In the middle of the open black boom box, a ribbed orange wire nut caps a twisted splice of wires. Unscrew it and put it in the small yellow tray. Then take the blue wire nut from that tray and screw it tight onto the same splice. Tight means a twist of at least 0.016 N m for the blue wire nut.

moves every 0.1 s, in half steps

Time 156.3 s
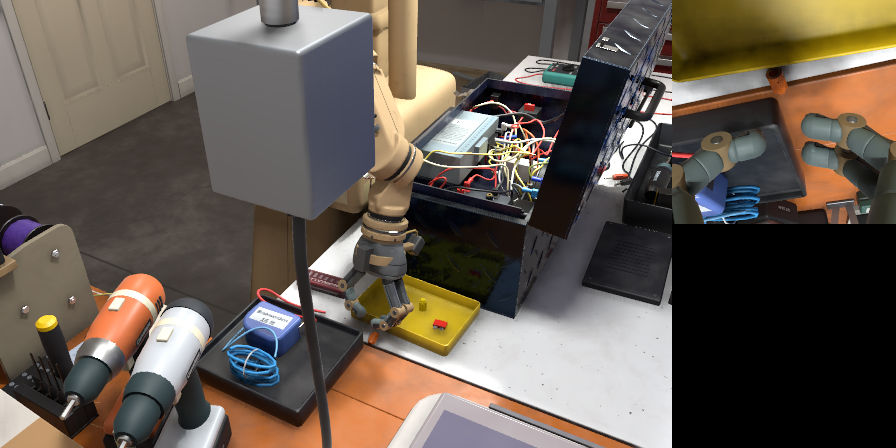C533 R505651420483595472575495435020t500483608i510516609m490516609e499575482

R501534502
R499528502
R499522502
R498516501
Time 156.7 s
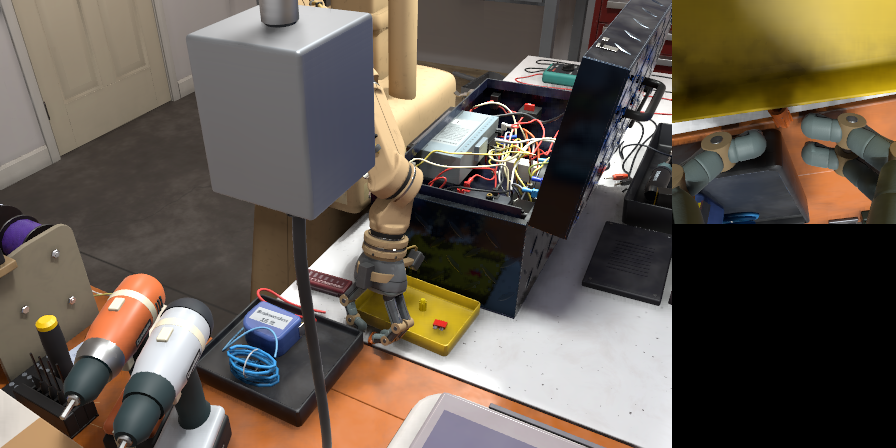C533 R505657420483595473576495435020t500483608i510516609m490516609e499581481

R499514502
R498508501
hold
hold
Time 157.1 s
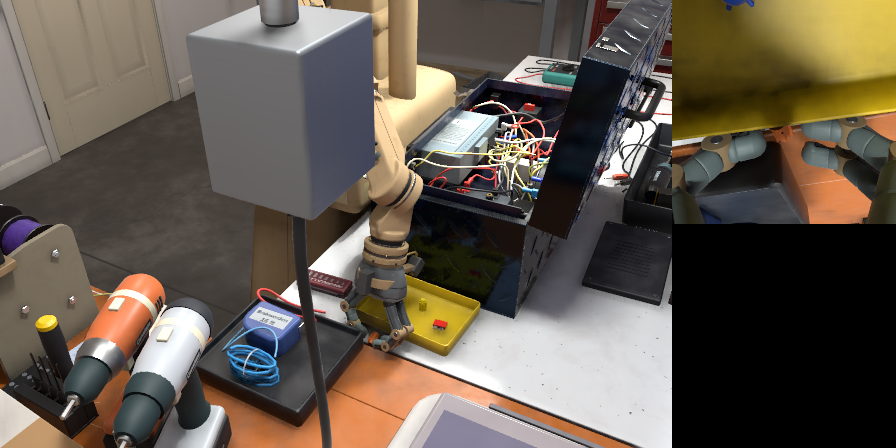C533 R505660420483595473576495435020t500483608i510516609m490516609e499583481

hold
R499500502
R499502502
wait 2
Rt500504500i500497500m500497500
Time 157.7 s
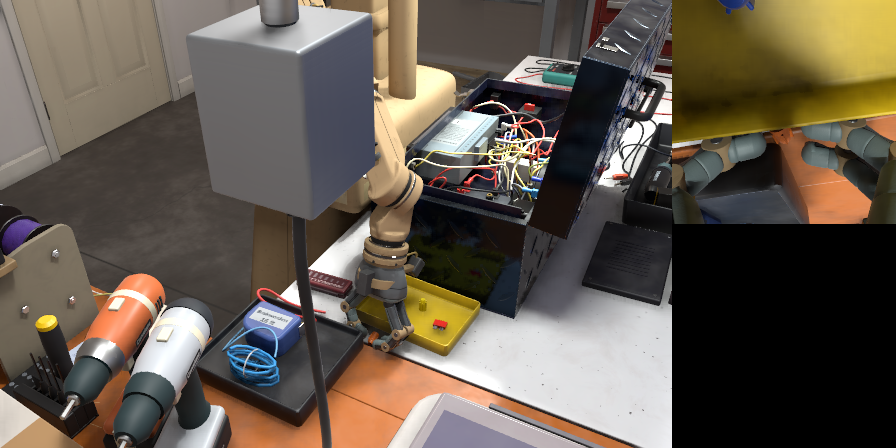C533 R505660420483595473576495435020t500483608i510516609m490516609e499583482

Rt500506500i500495500m500495500
hold
Rt500504500i500495500m500495500
Rt500503500i500495500m500495500
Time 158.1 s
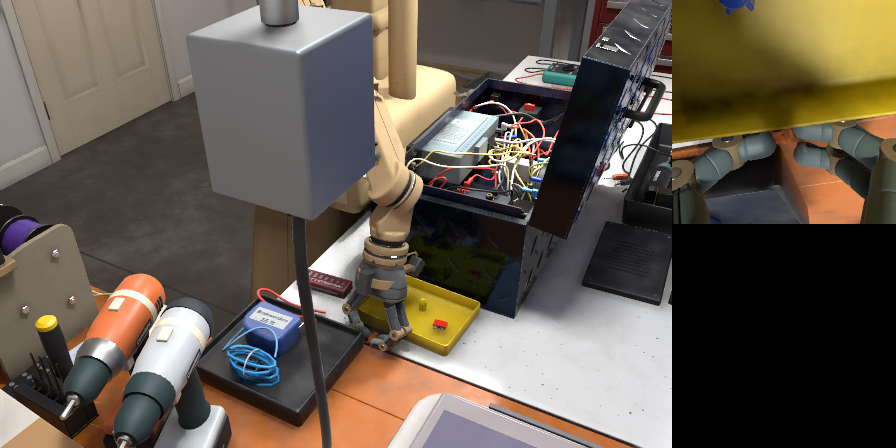C533 R505660420483595473576495435009t500488608i510511609m490511609e499583482

Ri500495500m500495500
Rt500503500i500495500m500495500
Rt500498500i500501500m500495500
Rt500499500i500499500m500497500
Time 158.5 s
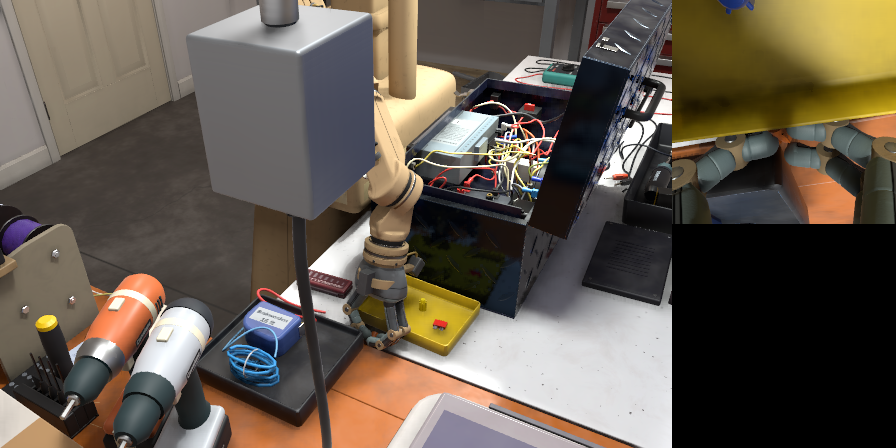C533 R505660420483595473576495435004t500489608i510508609m490506609e499583482

Rt500501498i500498499m500500499
Rt500504498i500497499m500500499
hold
Ri500497499m500499499
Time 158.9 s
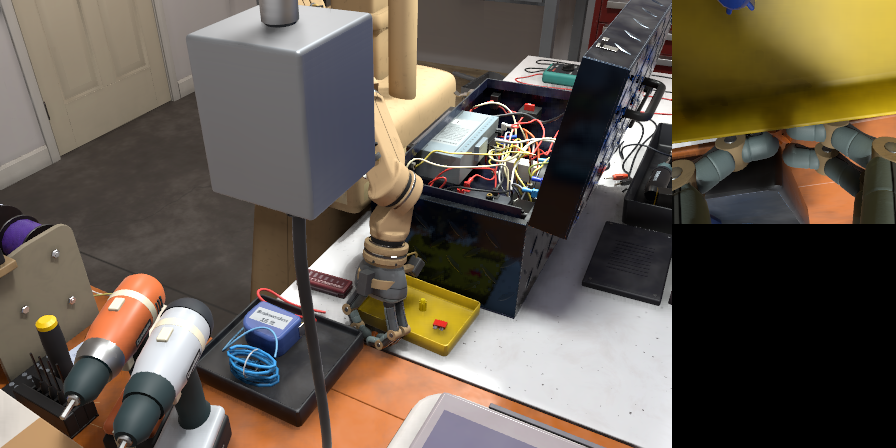C533 R505660420483595473576495435003t500490608i510508609m490505608e499583481

Rt500502499
R498494501m500501500
R498486501m500500501
R496484501t500501500
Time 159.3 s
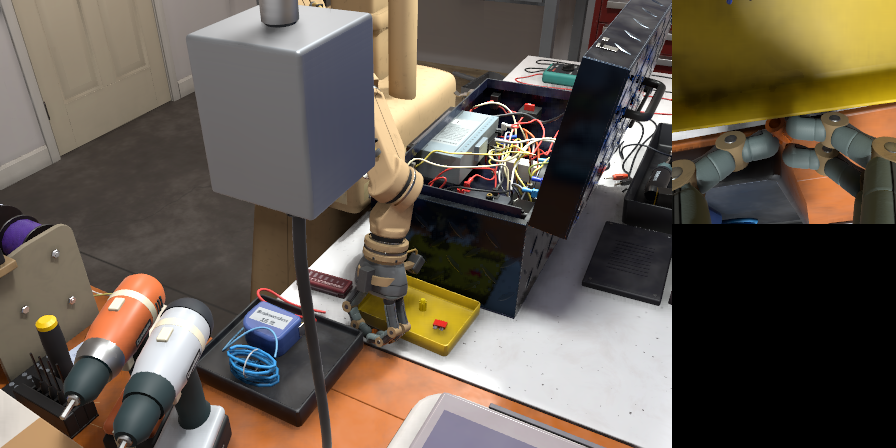C533 R505658420483595473576495435003t500490608i510508609m490505608e499582481

R497484503
R499484502
R499484502t500502499
R498484501
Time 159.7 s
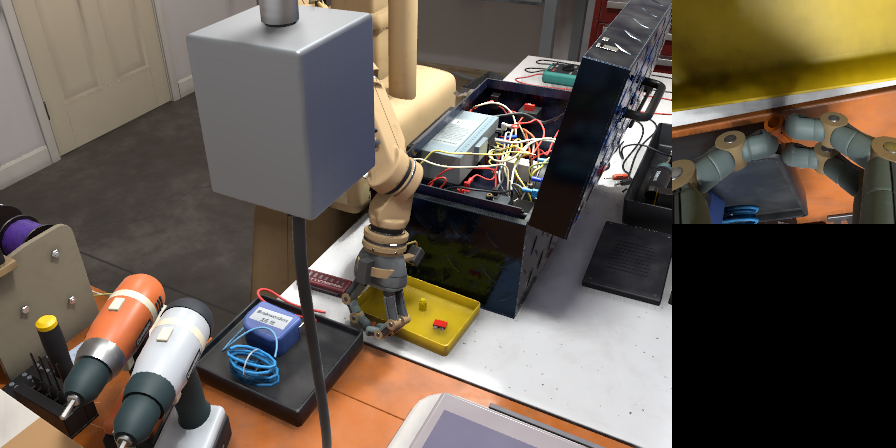C533 R505655420483595473576495435003t500490608i510507609m490505609e499578481

R498486501
hold
hold
R497498503
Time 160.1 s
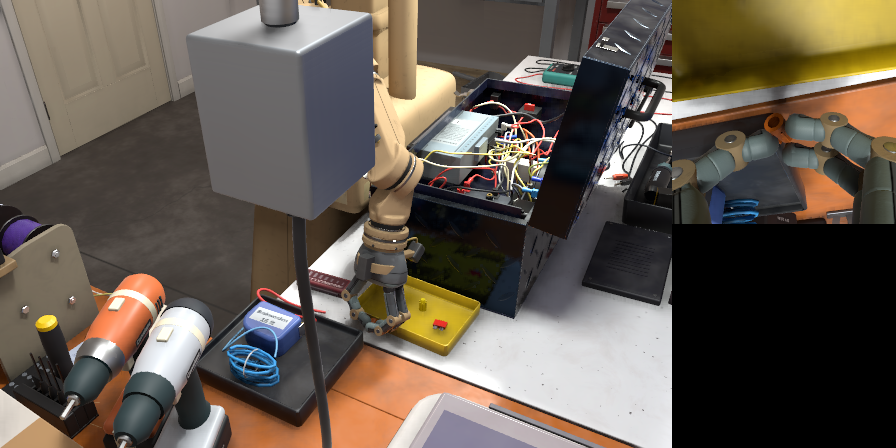C533 R505653420483595473576495435003t500490608i510507609m490505609e499577481

hold
hold
R502492501499484498500
R507486502499468498500
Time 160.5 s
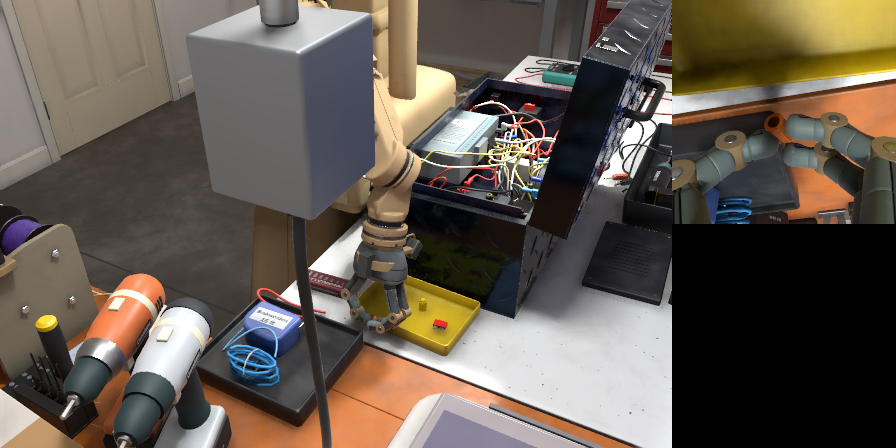C533 R506652420486595472581494442003t500490608i510507609m490505609e498575481

R507486504500462500500
R507488504502462499500
R507492504502464499500
R509498504500464500500
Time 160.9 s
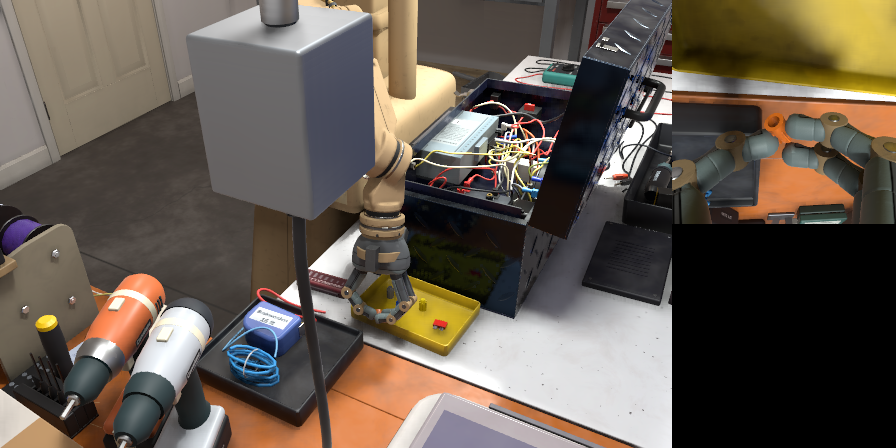C533 R508650421494595469594495467003t500490608i510507609m490505609e497569482

R511498503500462500500
R509498504500462500500
R509498504499464498500
R512498505499464498500
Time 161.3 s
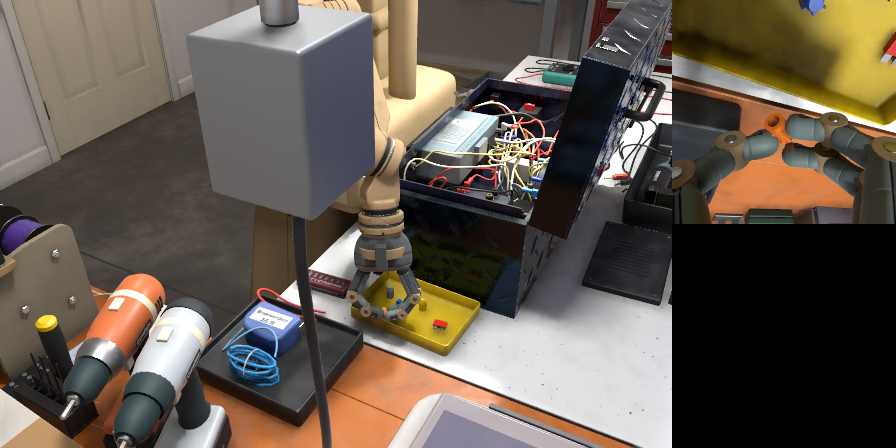C533 R511650422504595469600494494003t500490608i510507609m490505609e496566482

R514498506500462500500
R517500508500462500500
R519500509502464499500
R524500510502464499500
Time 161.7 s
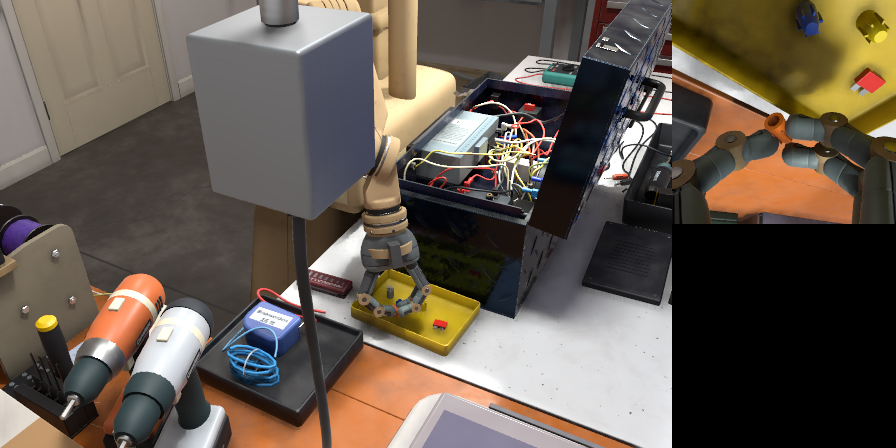C533 R516650423512595471597495522003t500490608i510507609m490505609e496566482

R527500513502462501500
R529500513501462502500
R532504516500462500500
R535508519501464498500
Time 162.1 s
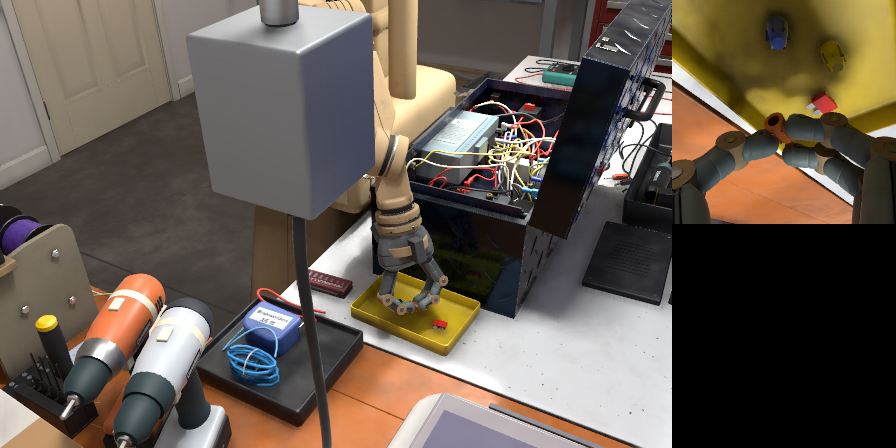C533 R523651427518595476587495549002t500490608i510507609m490505609e498567482

R535512519502470499500
R528516517500478500500
R515518510499488498500
R505518505499496498500
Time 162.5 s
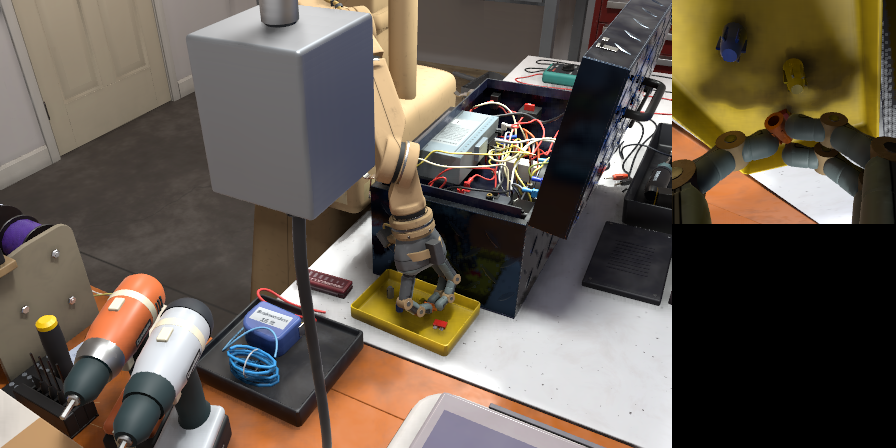C533 R528654430522595479579495560002t500490608i510507609m490505609e500569483

R499512502
hold
hold
hold
R496506501
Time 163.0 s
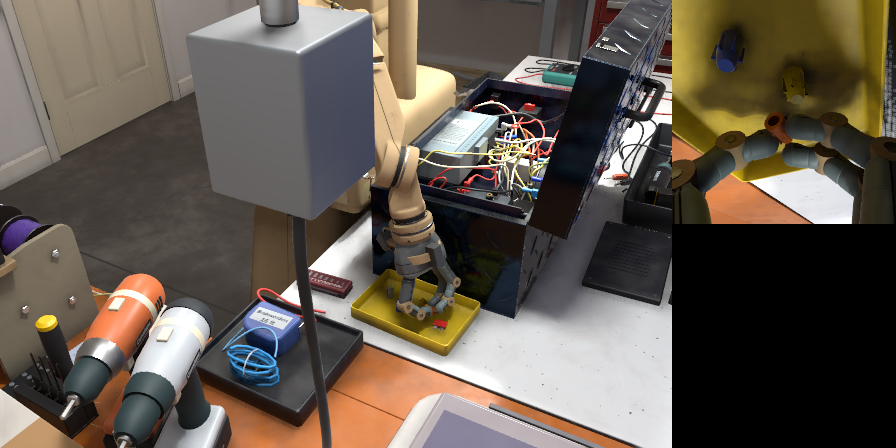C533 R528656430522595479579495561002t500490608i510507609m490505609e500570483

R496512499
R496512499
R496510501
R498506501
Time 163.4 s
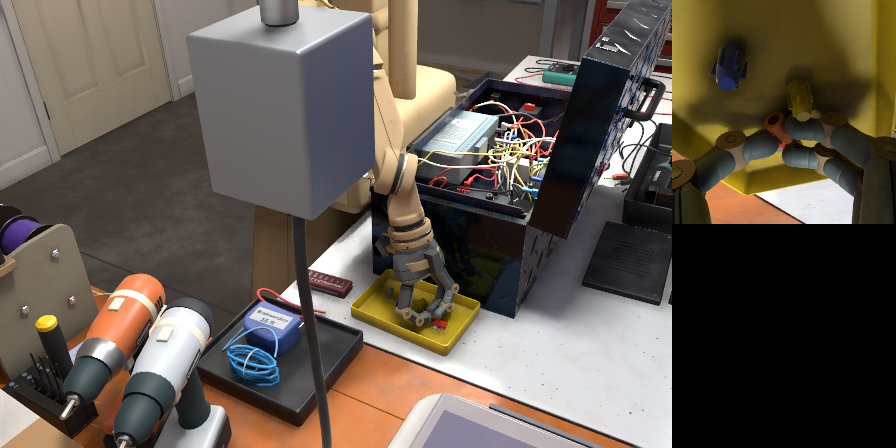C533 R528658430522595479579495561002t500490608i510507609m490505609e500573482

hold
hold
hold
hold
Rt500501500i500499500
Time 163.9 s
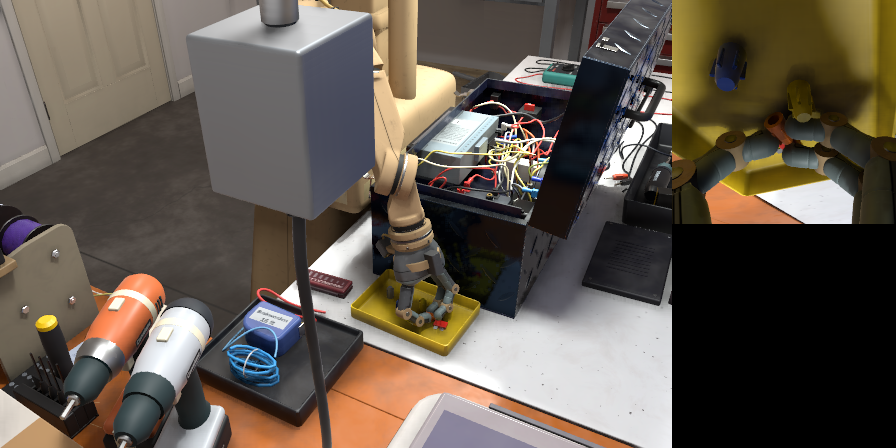C533 R528658430522595479579495561002t500490608i510507609m490505609e500573482

Rt500499500i500501500m500501500
Rt500498500i500502500m500502500
Rt500497500i500502500m500503500
Rt500497500i500503500m500504500
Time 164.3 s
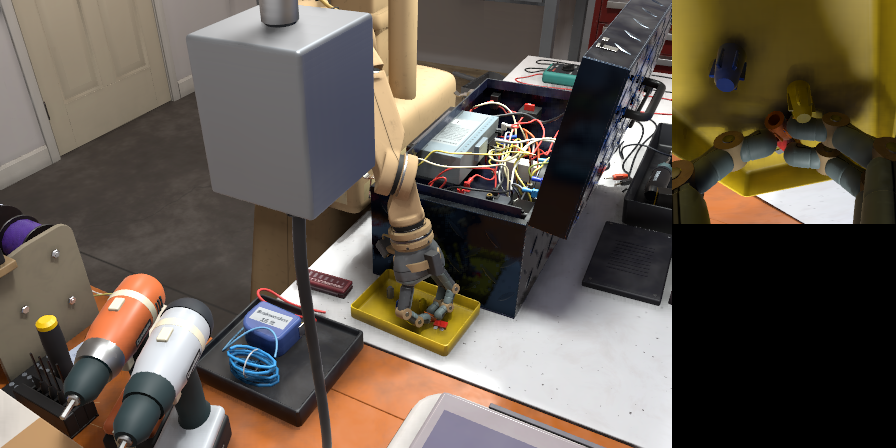C533 R528658430522595479579495561005t500488608i510509609m490506609e500573482

Rt500495500i500506500m500509500
Rt500497500
hold
hold
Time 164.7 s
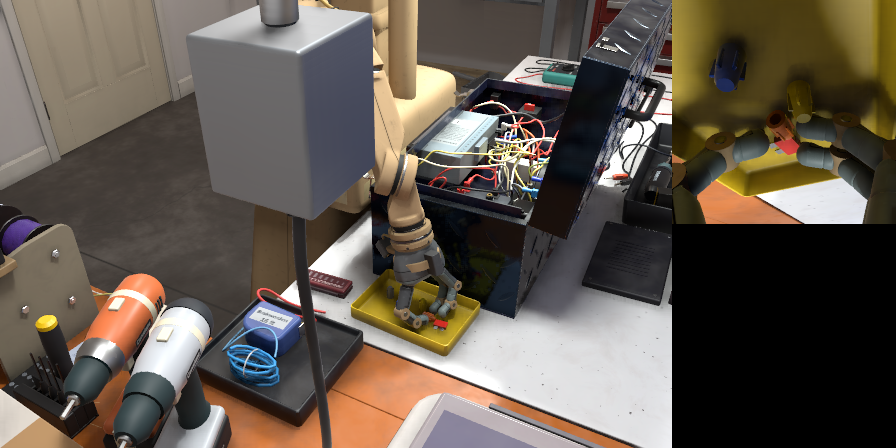C533 R528658430522595479579495561016t500484608i510514609m490514609e500573482

hold
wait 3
R498492501
R498482501
R499472502
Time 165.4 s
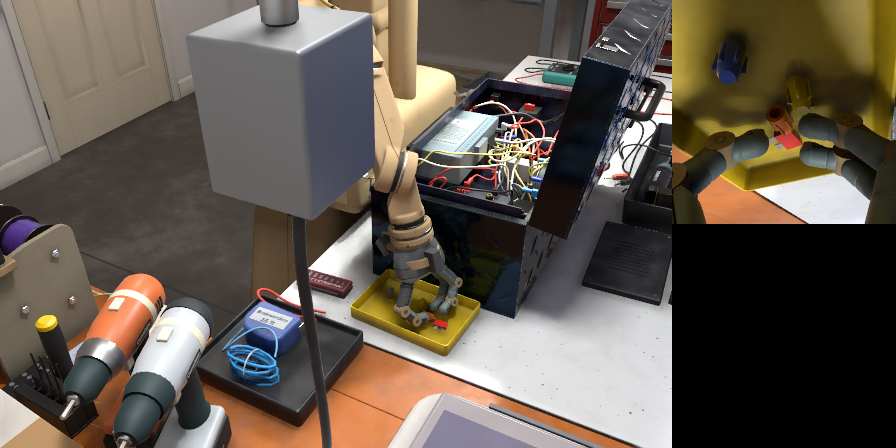C533 R528657430522595479579495561017t500484608i510515609m490515609e500571482

R496466499
R485458490
R472454481
R458462475
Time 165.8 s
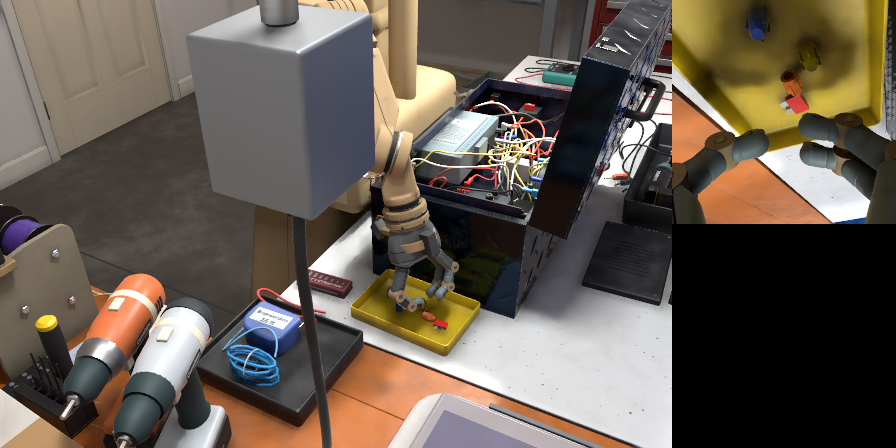C533 R526649428522595479579495561017t500484608i510515609m490515609e498566483

R453476474
R468488482
hold
R496500501
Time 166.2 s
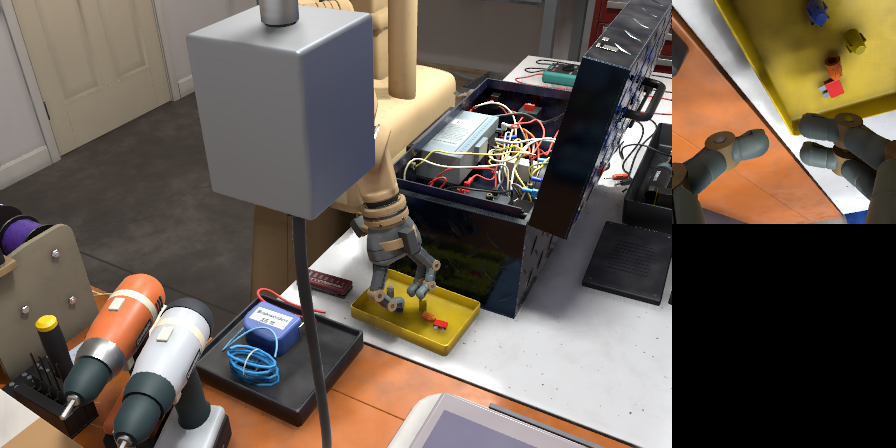C533 R519645423522595479579495561017t500484608i510515609m490515609e494566482

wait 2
Ri500501500m500500501
Rt500494506i500506505m500505506
Rt500481513i500520513m500520514
Rt500464515i500537515m500537515
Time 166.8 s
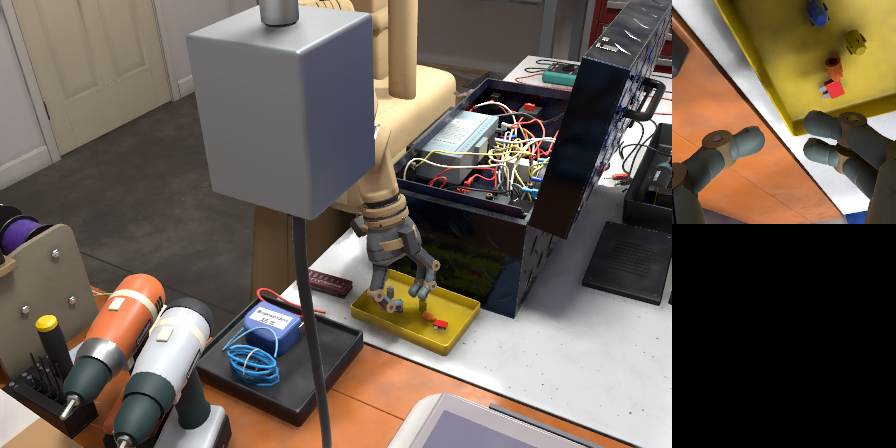C533 R519645424522595479579495561028t500479614i510521615m490521615e494566482

Rt500460509i500541509m500541508
hold
Rt500483498i500516498m500516498
hold
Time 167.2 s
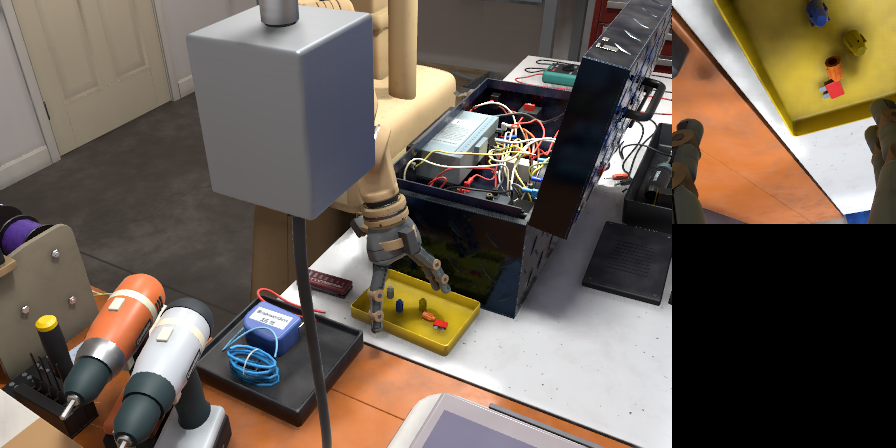C533 R519645424522595479579495561106t500439623i510560624m490561624e494566482

hold
R484492488491506511500t500502500i500498500m500497500
R471486477483512519500t500508500i500492500m500491500
R468482474476516519500t500512500i500488500m500488500
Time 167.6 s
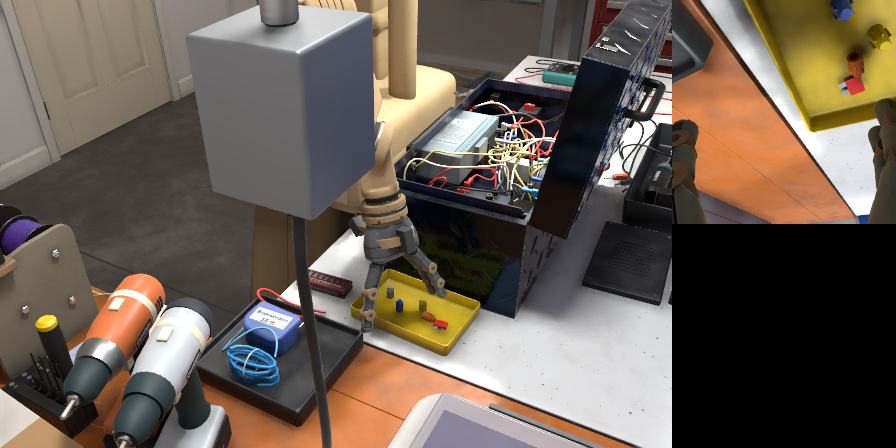C533 R516643421514595472582505557106t500439623i510560624m490559624e495564482

R469480478474516518500t500510499i500490499m500490499
R470478483470514513500t500509499i500491499m500490499
R474480489471510506500t500507499i500490499m500490499
R484486502476502496500t500506500i500489500m500488500
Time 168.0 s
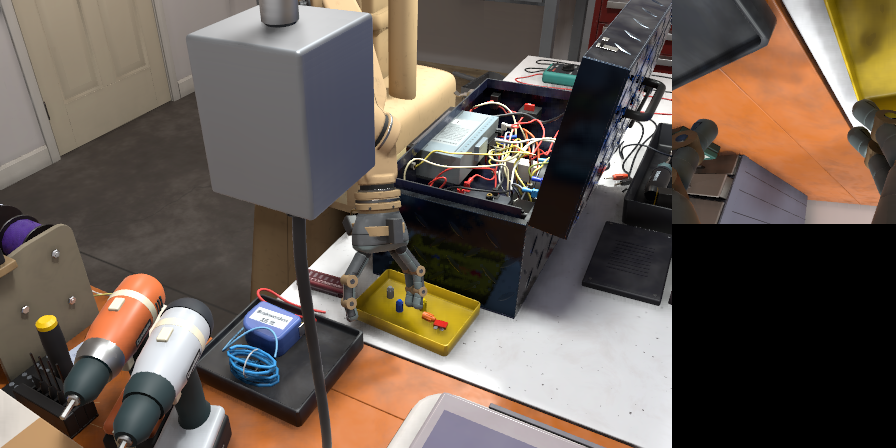C533 R509639416502588452586523546081t500452622i510547623m490546623e495557485

R492492517482494488500t500506500i500488500m500488500
R499496525490486486500t500506500i500488500m500487500
R502502529494480487500t500507500i500488500m500488500
R507510531498480486500t500508500i500488500m500488500
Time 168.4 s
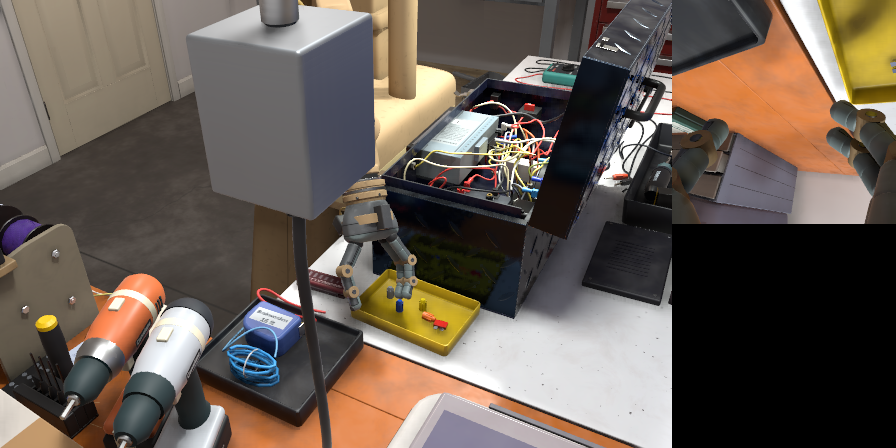C533 R509638421515582445583520552060t500459622i510533623m490532623e492552487

R510512537501482483500t500509500i500488500m500488500
R511516540506486477500t500509500i500488500m500488500
R511518540513492471500t500509500i500488500m500489500
R512520536517496470500t500512500i500495500m500495500
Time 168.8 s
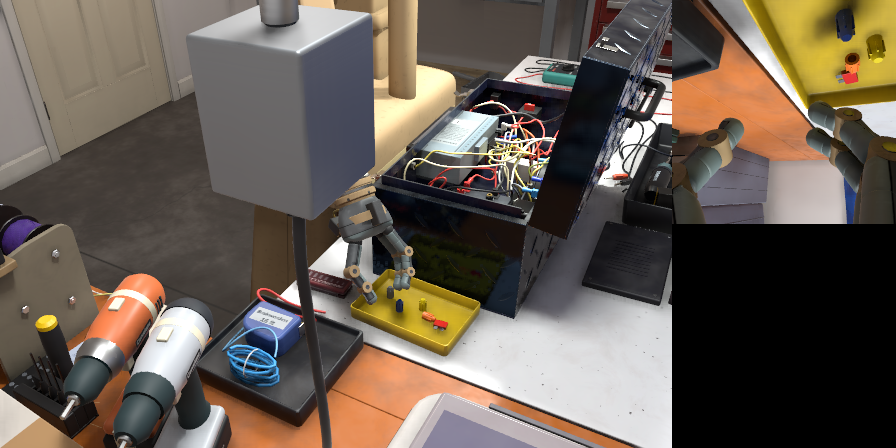C533 R512641429534580451579504561037t500469622i510520623m490519623e488551486

R512520534519496472500t500512500i500495500m500495500
R511520530522496473500t500512500i500497500
R508520527520496476500t500503499i500495499m500496499
R504522515512498484500t500513495i500488496m500488496
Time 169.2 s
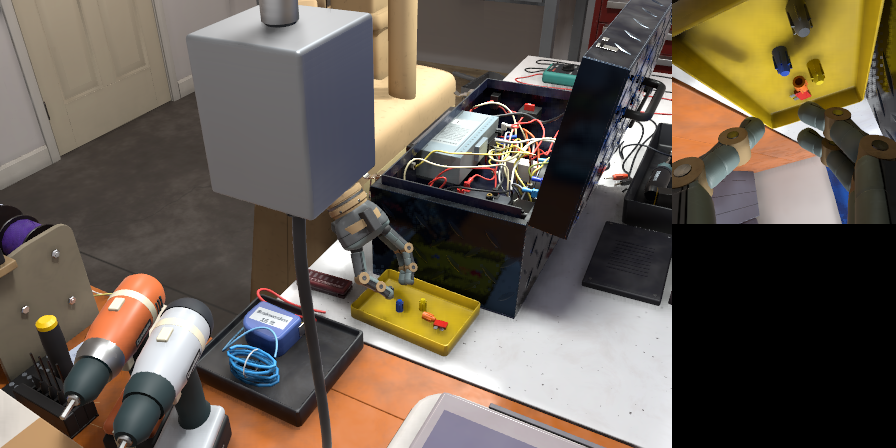C533 R515645436551578464576479562019t500481622i510515623m490514623e484555484

R500520506t500504500i500499500m500500501
R499512502t500510497i500494498m500494498
R498504501t500497502i500505502m500505502
Rt500498501
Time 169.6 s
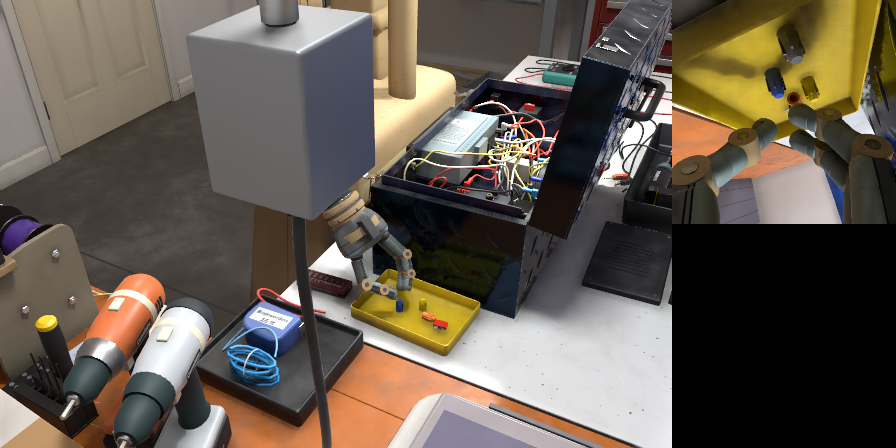C533 R516648436553578465575476561007t500489620i510509622m490509622e484558482

Rt500496502m500505501
Rt500497501i500504500m500505500
Ri500503500m500503500
hold
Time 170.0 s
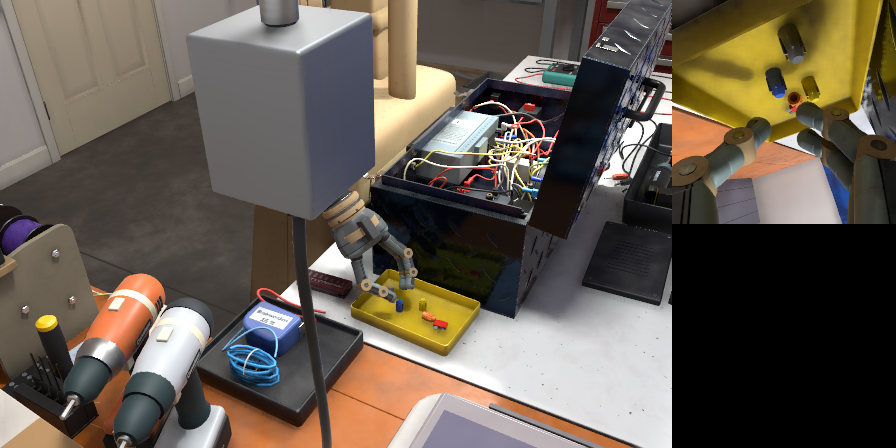C533 R516648436553578465575476561017t500484622i510515623m490515623e484558482

hold
hold
R500508500
R500516500
R500520500
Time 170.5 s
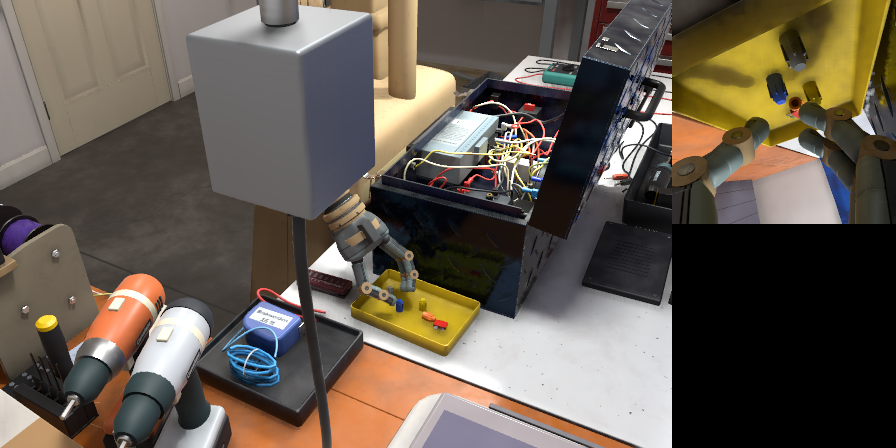C533 R516650436553578465576476561018t500484622i510516623m490515623e484559482

R500520500
R500520500
R501518502
R499510502
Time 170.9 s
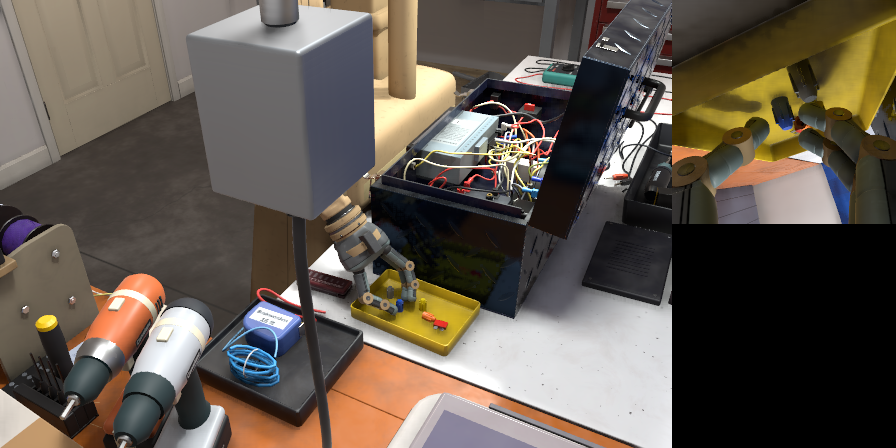C533 R516655436553578465575476561018t500484622i510516623m490515623e484563481

R498504501
hold
hold
Rt500502500i500498500m500498500
Rt500504500i500495500m500496500
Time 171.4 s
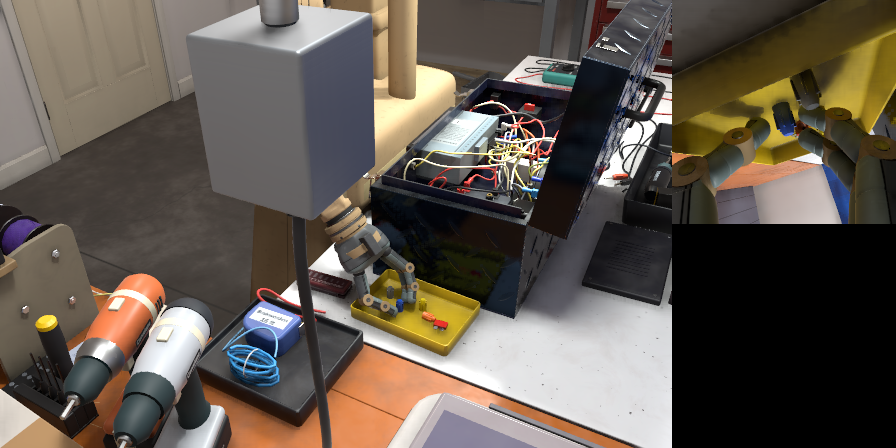C533 R516655436552578465576477561016t500485622i510515623m490515623e484564481

hold
Rt500504500i500495500m500495500
Rt500504500i500495500m500495500
Rt500504500i500495500m500495500
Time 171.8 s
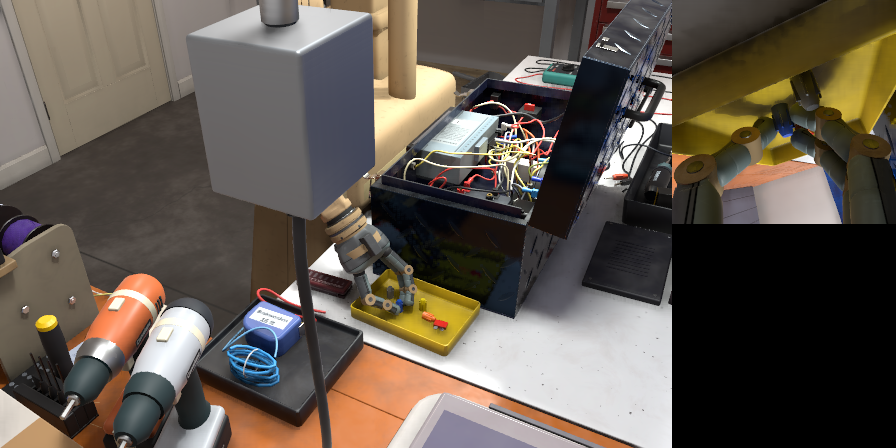C533 R516655436552578465575476561007t500489622i510510623m490510623e484564481

Rt500504500i500495500m500495500
Rt500499500i500500499m500495500
R498496501i500500499m500495500
R496482501t500504498i500496498m500499499
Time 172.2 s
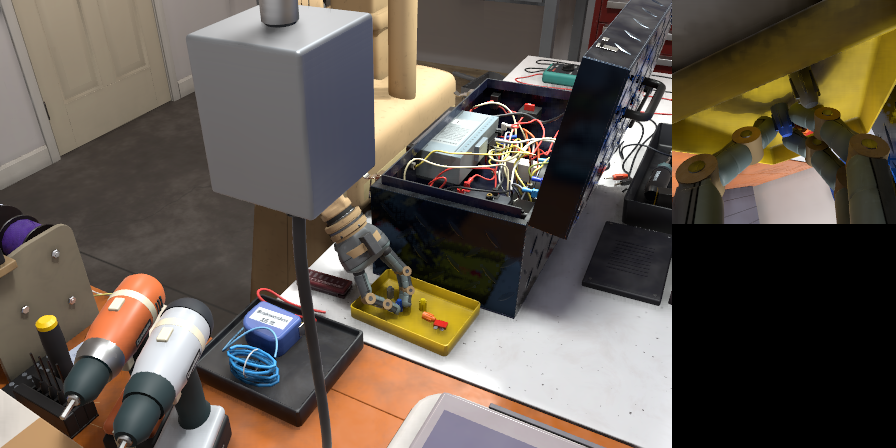C533 R516655436552578465575476561004t500489622i510510623m490505623e484563481

R492468502i500496499
R490462503t500504499
R492462502i500495499
R494478502
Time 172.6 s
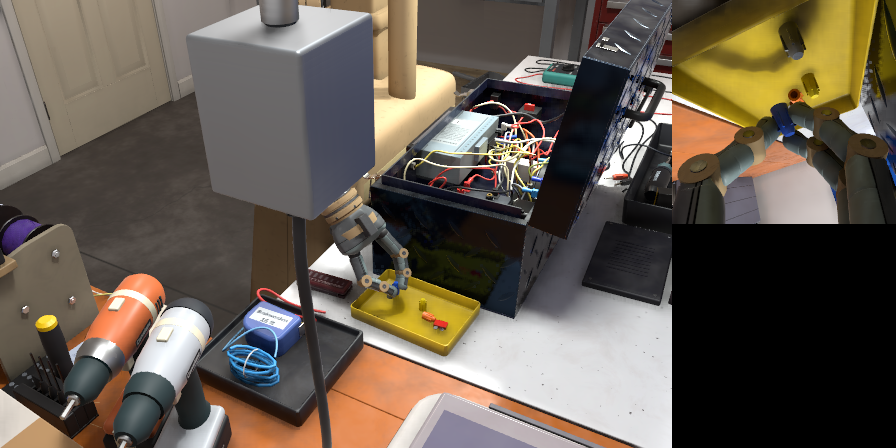C533 R515647437552578465576477561003t500491622i510509624m490505622e483557483

hold
hold
R489470482494508508500
R481438468486518516500
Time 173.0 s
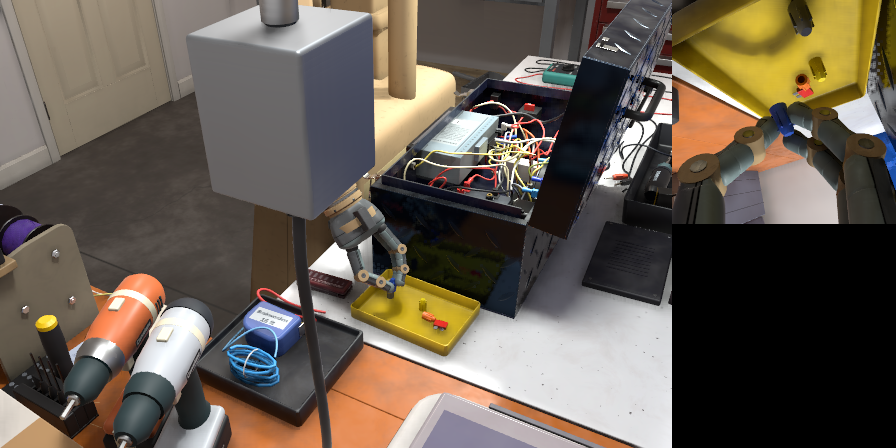C533 R513642434548578460579482559002t500490622i510508624m490505622e483554484

R481422470483522519500
R483414478485524519500
R487408491486524518500
R493408506488522518500
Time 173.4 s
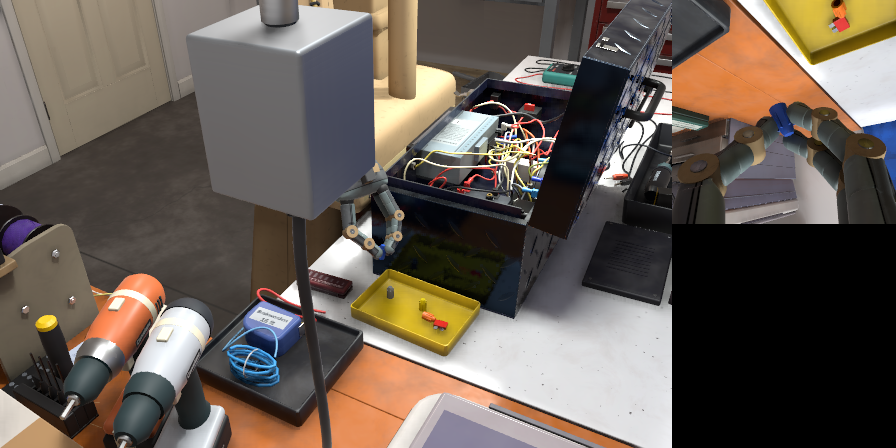C533 R510623430528578445590500545002t500490622i510508624m490505622e487540494

R502416520492518515500
R507426531493514512500
R512436544497512511500
R520442557499508511500
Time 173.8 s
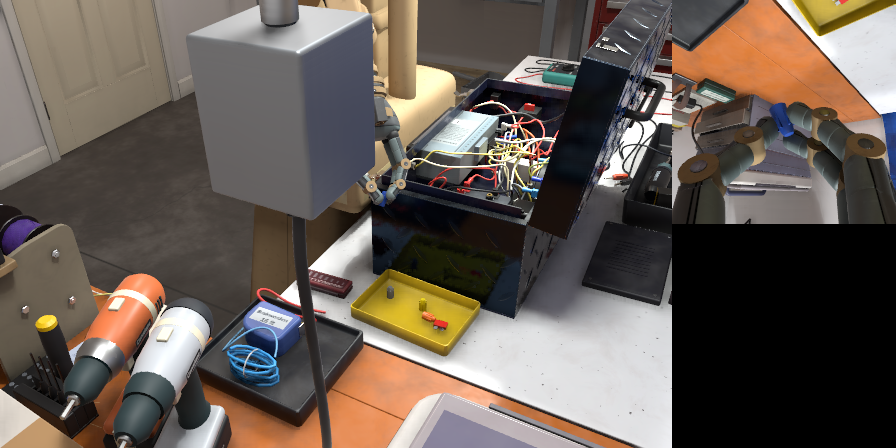C533 R512607438514578439593511535002t500490622i510508624m490505622e489529509

R528450569502504508500
R532460576504502507500
R537470581508498506500
R540478584512494505500
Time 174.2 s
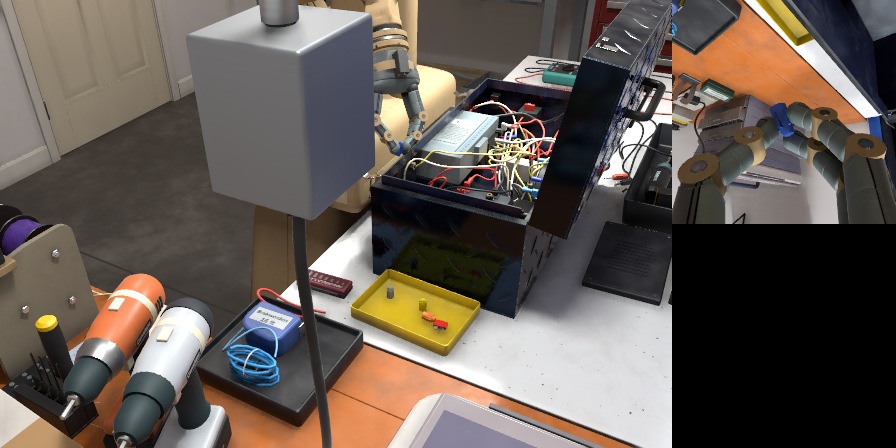C533 R519598455509580441593515534002t500490622i510508624m490505622e488524524

R543488586516492506500
R545494585521490507500
R545500585523490506500
R544506583525490508500
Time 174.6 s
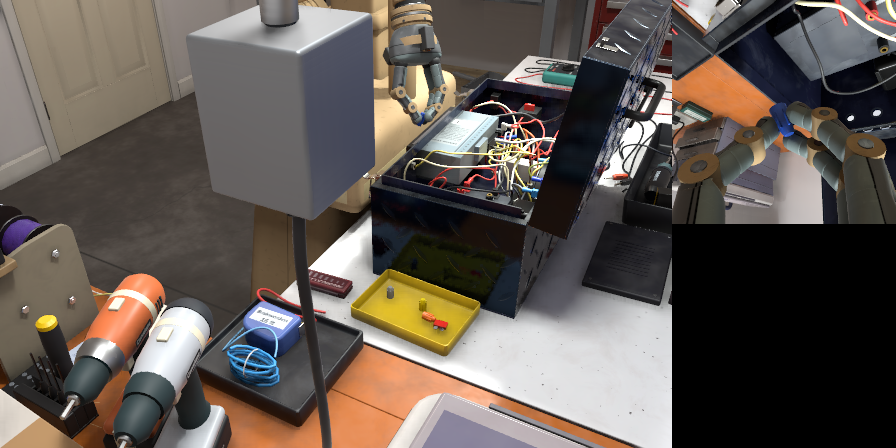C533 R529597475508588453590515542002t500490622i510508624m490505622e486522530

R546514581530490510500
R546518576532494512500
R544522567532498512500
R537524558534500511500
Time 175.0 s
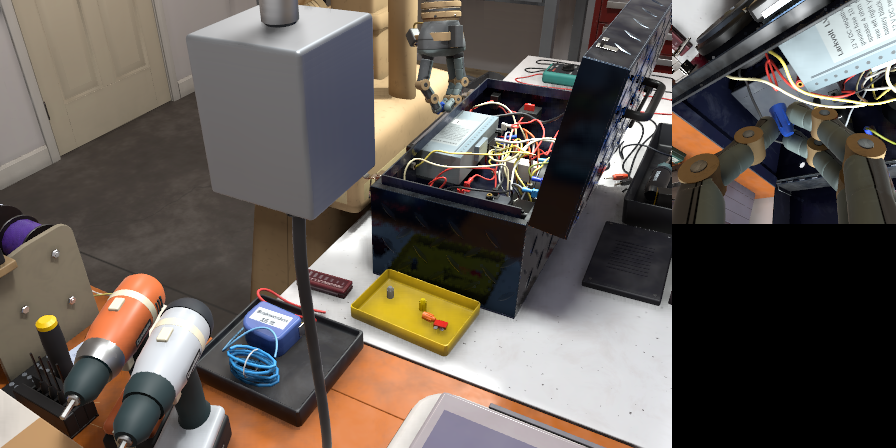C533 R538601491499597474587513547002t500491622i510508624m490505622e493524529

R532526547534504511500
R529528537534508511500
R525528530532512510500
R519528524531514508500
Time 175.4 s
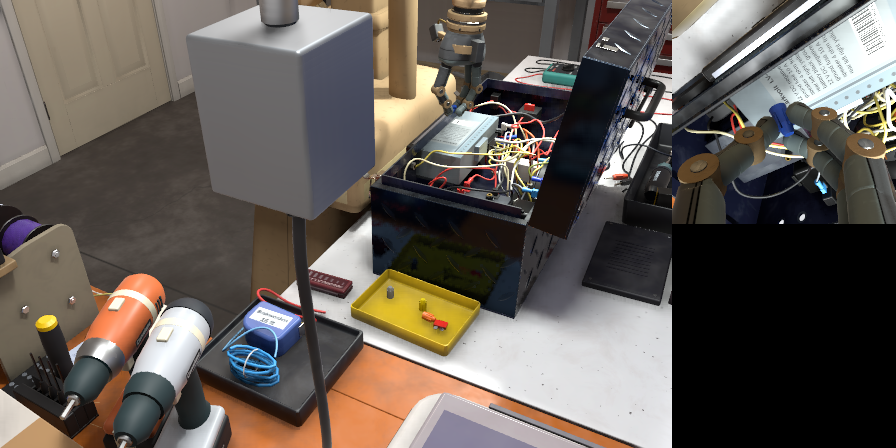C533 R544607500489599498589510544002t500491622i510508624m490505622e504529524

R514526515531514508500
R510526507529514506500
R505530505518510505500
R501530502510504506500
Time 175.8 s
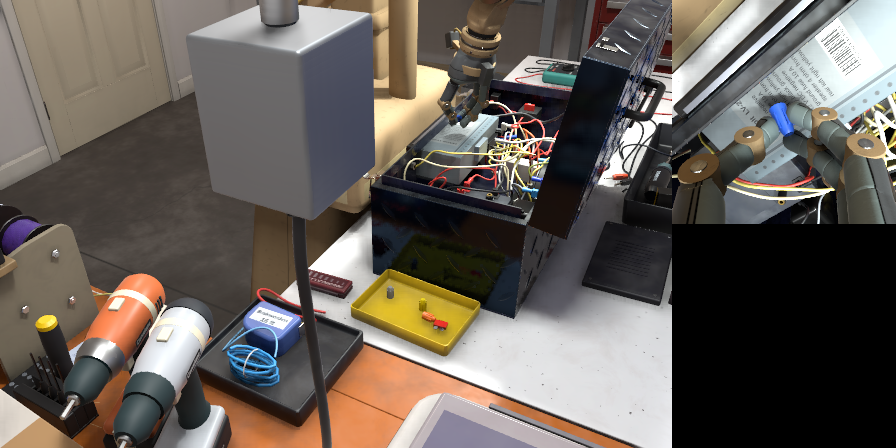C533 R546613502484597516592509538002t500491622i510508624m490505622e512535518

R498526499505500505500
R498518499504500501500
R496510499502500499500
hold
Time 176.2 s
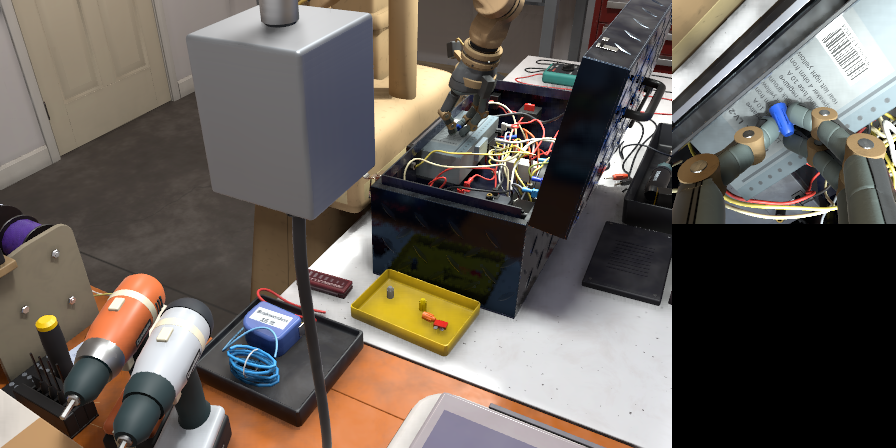C533 R546616502482597519592509538002t500491622i510508624m490505622e514538516

hold
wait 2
Rt500502500i500497499
Rt500501500i500499500
Rt500499500i500501500
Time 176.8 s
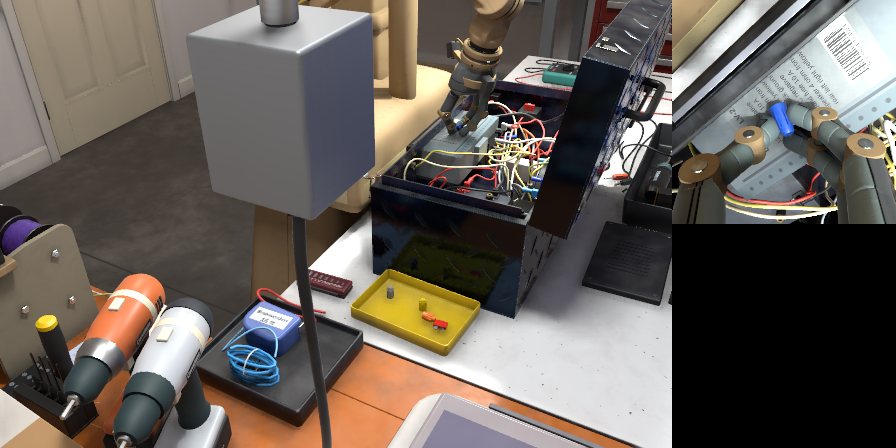C533 R546616502482597519592509538003t500490622i510508624m490505622e514538516

Rt500499500i500501500m500502500
Rt500498500i500502500m500503500
Rt500497500i500503500m500504500
Rt500494499i500506499m500507500
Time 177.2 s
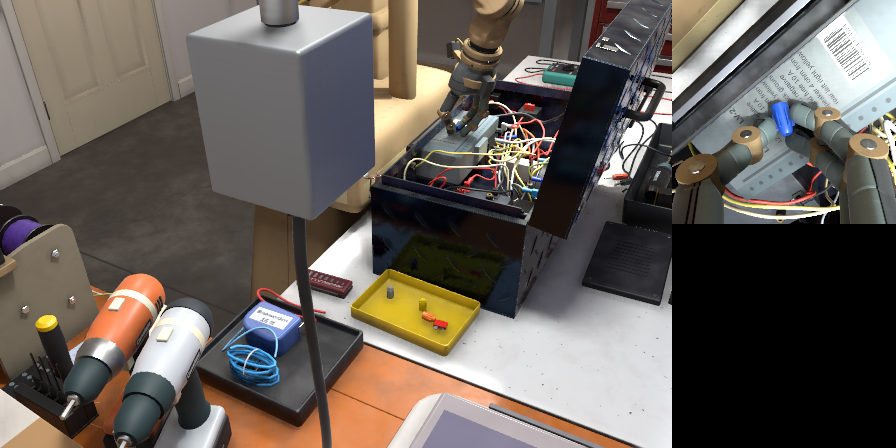C533 R546616502482597519592509538007t500488623i510511624m490507622e514538516

Rt500492500i500508500m500510501
Rt500494500i500507500m500509501
hold
hold
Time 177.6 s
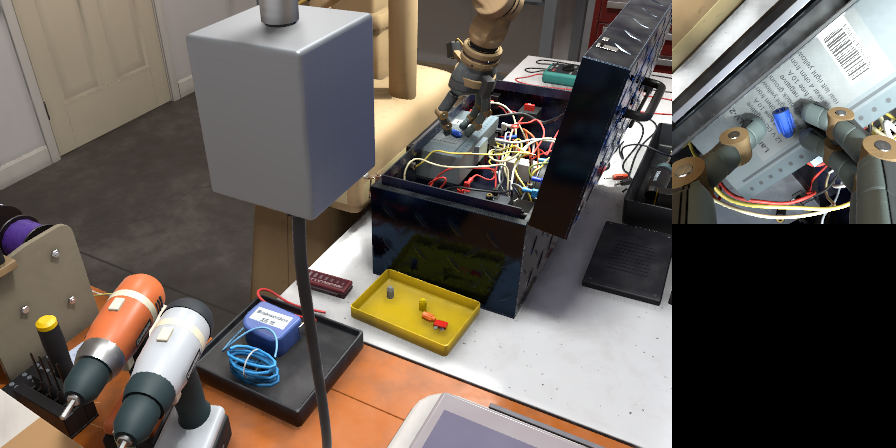C533 R546616502482597519592509538022t500481622i510518624m490517623e514538516

Rm500502500
R498498501499500498500i500500499
R498488501491496490500
R496480501482492482500
